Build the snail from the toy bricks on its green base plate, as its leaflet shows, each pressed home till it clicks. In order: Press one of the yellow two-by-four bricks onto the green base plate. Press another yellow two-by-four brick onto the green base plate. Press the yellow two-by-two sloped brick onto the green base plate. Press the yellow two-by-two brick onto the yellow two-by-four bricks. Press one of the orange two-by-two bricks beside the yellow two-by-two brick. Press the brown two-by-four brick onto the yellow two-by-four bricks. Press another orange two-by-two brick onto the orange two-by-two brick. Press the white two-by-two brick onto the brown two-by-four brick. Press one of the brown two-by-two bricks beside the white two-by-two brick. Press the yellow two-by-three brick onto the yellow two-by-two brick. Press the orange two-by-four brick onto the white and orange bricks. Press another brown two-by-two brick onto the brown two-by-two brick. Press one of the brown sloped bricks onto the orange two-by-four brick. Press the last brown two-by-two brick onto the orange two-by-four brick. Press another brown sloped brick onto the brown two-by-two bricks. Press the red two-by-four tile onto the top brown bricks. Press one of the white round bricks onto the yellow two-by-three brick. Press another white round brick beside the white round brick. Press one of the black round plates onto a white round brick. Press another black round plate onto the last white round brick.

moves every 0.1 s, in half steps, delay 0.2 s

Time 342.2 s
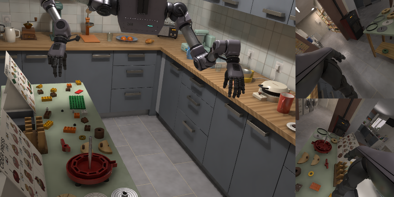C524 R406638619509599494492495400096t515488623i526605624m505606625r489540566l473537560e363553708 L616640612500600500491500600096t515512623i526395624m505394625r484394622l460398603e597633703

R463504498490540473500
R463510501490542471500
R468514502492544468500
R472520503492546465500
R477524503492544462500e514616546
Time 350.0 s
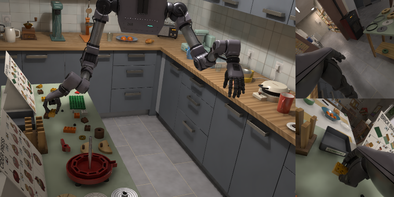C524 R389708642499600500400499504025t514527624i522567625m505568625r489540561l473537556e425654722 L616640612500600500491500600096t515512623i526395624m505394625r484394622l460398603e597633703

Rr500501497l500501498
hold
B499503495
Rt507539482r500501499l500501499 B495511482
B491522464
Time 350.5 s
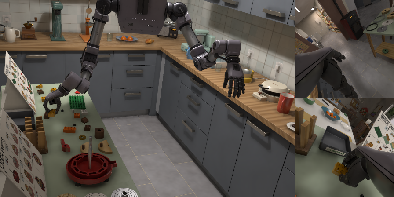C524 R388707642500600500400500504025t514527624i522567625m505568625r488541557l473538553e425654722 L616640612500600500492500600096t515512623i526395624m505394625r484394622l460398603e597633703

B487533448
Rr500501500l500501499 B486538439
B486539438
B488534445
B490525459
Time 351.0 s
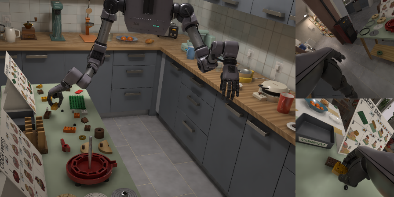C524 R387708667500600500402500520025t515527624i522567625m505568625r488542556l472539551e434654738 L606640601500600500508500600096t515512623i526395624m505394625r484394622l460398603e601633695

B495513478
hold
hold
hold
hold
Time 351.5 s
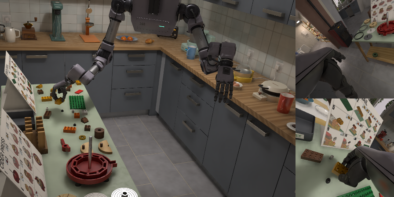C524 R387707682500600500404500530025t515527624i522567625m505568624r488543556l472540551e444654751 L599640594500600500518500598096t515512623i526395624m505394625r484394622l460398603e604633687

hold
R503500504500498500500
R513500526500490500500
R526500553500480500500
R536504579500470500500
R544504590500464500500
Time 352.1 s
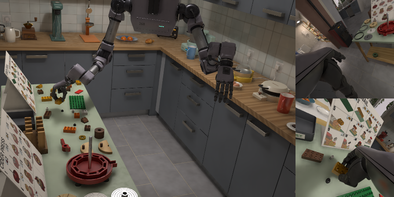C524 R388707684499600500404500527025t515527624i522567625m505568624r488543556l472540551e444654754 L599640594500600500518500598096t515512623i526395624m505394625r484394622l460398603e604633688

R551502599500462500500
R552502600501462498500
R551504594501462498500
R544508581498466499500
R531522556498474499500
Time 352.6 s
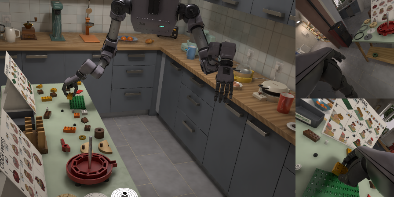C524 R400708707499600501400499496025t515527624i522567625m505568624r488543556l472540551e449651787 L599640594500600500518500598096t515512623i526395624m505394625r484394622l460398603e604632688

R518534533500482500500
R507528508500492500500
R503518504
hold
R498504499
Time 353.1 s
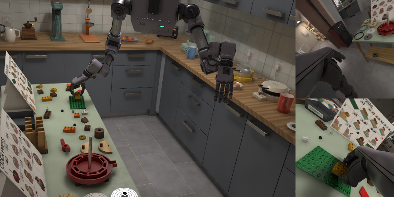C524 R407713720499600500403499475025t515527624i522567625m505568624r488543556l472540551e454644803 L599640594500600500518500598096t515512623i526395624m505394625r484394622l460398603e604633688

hold
hold
hold
R494504499
R490510497
R493512496
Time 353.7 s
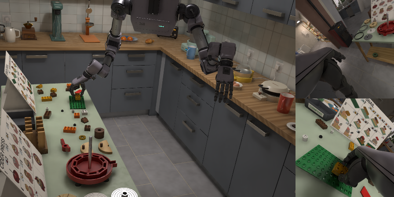C524 R407714720499600500403499475025t515527624i522567625m505568624r488543556l472540551e454645802 L599640594500600500518500598096t515512623i526395624m505394625r484394622l460398603e604633688

R498510499
R500506500
R500504500
R500504500
hold
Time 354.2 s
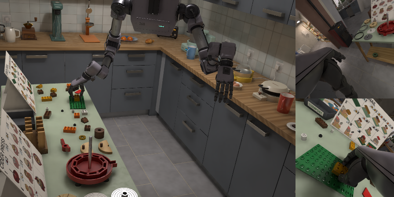C524 R406717720499600500403499475025t515527624i522567625m505568624r488543556l472540551e453645801 L599640594500600500518500598096t515512623i526395624m505394625r484394622l460398603e604633688

hold
R500514500
R500522500
R502528501
R501532503
R504530502499500497500t505540481i498479492m500483493
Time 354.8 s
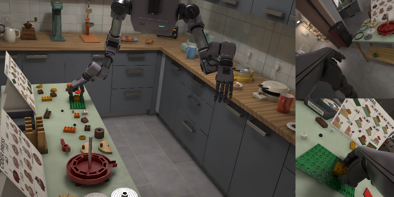C524 R406718719499600500403499475025t515526624i522566625m505567624r488543556l472540551e453645801 L599640594500600500518500598096t515512623i526395624m505394625r484394622l460398603e604633688

hold
hold
R505526503
R505514503
R505504503
R504502502
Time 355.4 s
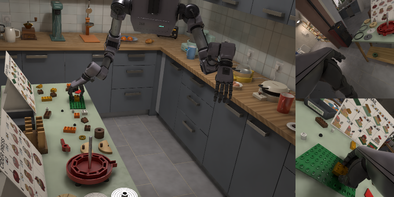C524 R405718719500600499403500475025t514525623i522565624m505565623r488543556l472540551e453645801 L598640594500600500518500598096t515512623i526395624m505394625r484394622l460398603e604633688

R504502502
hold
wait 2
R502500501t502522494i499490497m500491497
Rt499500500i500499500m500499500
Rt500499500i500501500m500501500
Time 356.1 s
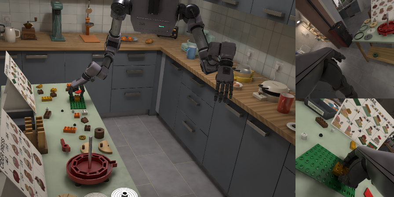C524 R406718719500600500403500475025t514525624i522565625m505566624r488543556l472540551e453645801 L599640594500600500518500598096t515512623i526395624m505394625r484394622l460398603e604633688

R500500500
Rt500501500i500501500m500501500
Rt500500499i500501500m500501500
Rt500496499i500505500m500505500
Rt501492499i501509500m500510500r500498504l500499504
Rt501491501i501510501m500511501r500499505l501498505
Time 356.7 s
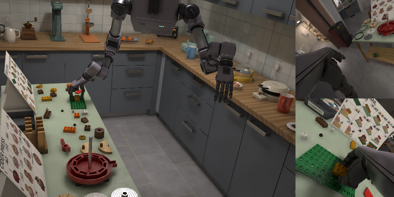C524 R406718720500600500403500475031t514522624i522568625m505568624r488543556l472540551e453645801 L599640594500600500518500598096t515512623i526395624m505394625r484394622l460398603e604633688

Rt501495501m500507501r500499505l501498506
Rt500499501i500503500m500502501r500499506l500499504
R498484499500504500500l500500503
R497462501500512500500r500499504l500500502
R489452499500522500500
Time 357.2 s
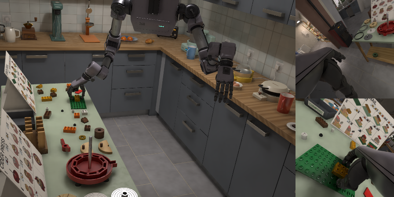C524 R406718720500600500403500475049t515514624i523578625m505579625r489541563l473538558e453645801 L599640594500600500518500598096t515512623i526395624m505394625r484394622l460398603e604633688

R481456494502530501500
R467466489502536501500
R457476490502540501500
R452488492500540500500
R453494490500538500500
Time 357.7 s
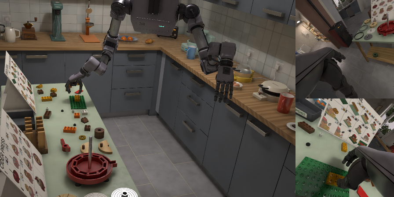C524 R401707718500600500400500500048t515515624i523578625m505579625r489540566l473537559e449646798 L599640594500600500518500598096t515512623i526395624m505394625r484394622l460398603e604633688

R452498492502538501500
R450498491502538501500
R450500491500538500500
R453500490500538500500
R453502490500538500500
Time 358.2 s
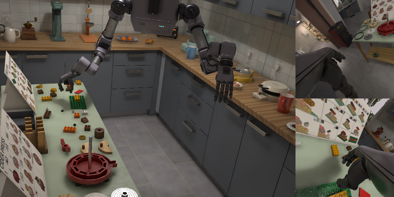C524 R388706716500600500406500534048t515515624i523578625m505579625r489540566l473537559e438648787 L599640594500600500518500598096t515512623i526395624m505394625r484394622l460398603e604633688

R453502490500538500500
R450500491502538501500
R450498491502540501500
R450498491500538500500
R451500489500538500500
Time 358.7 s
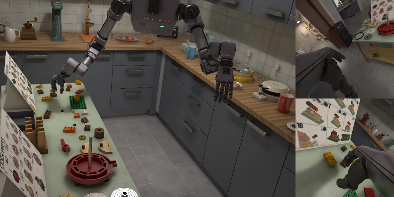C524 R375706714500600500423500564048t515515624i523578625m505579625r489540566l473537559e428647775 L599640594500600500518500598096t515512623i526395624m505394625r484394622l460398603e604633688

R451500489500538500500
R454498488500538500500
R458502493502534501500
R465510492500528500500
R480512496500518500500
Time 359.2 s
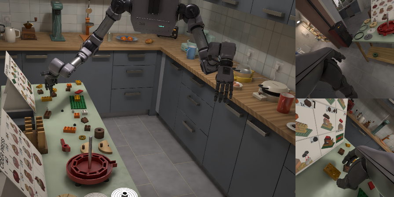C524 R363706711500600500451500587048t515515624i523578625m505579625r489540566l473537559e419645760 L599640594500600500518500598096t515512623i526395624m505394625r484394622l460398603e604633688

R490506497
hold
hold
R498524499t500501500m500499500
R496548498t500503500i500499500
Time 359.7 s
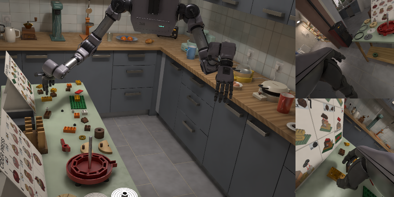C524 R359708710500600500460500592048t515515624i523578625m505579625r489540566l473537559e417643752 L599640594500600500518500598096t515512623i526395624m505394625r484394622l460398603e604633688

R499554497t501514499i500494500m500494499r500500498l500500499
R501540498t500501500i500499500m500499500r500500501l500500501
R500524500t501511498i500494499m500494498r500500499l500500499
R500512500t500495500i500502500m500501500r500500501l500500501
R498504499
